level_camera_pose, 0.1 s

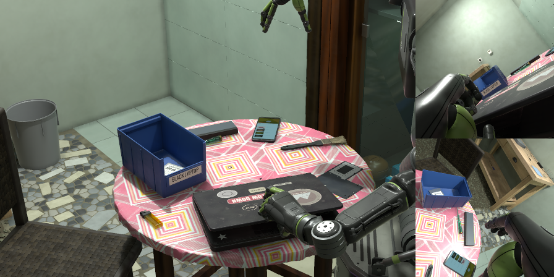R 186 650 1820, 0 100 0, -99 0 17, 96, tips 15 -12 123, 21 106 124, 4 106 125, -13 107 122, -28 104 102. L 109 959 1369, -39 71 59, 39 71 -59, 27, tips 16 -18 106, 16 -77 108, 6 -44 74, -10 -40 66, -21 -39 59. Camera 1024, -2 48 88, 100 5 0
R547663705500600500401500517096t500500500i500500500m500500500r500500500l500500500 L527740592461571559539571441027t500500500i500500500m500500500r500500500l500500500

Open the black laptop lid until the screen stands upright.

L526737596461571559539571441028t500501501
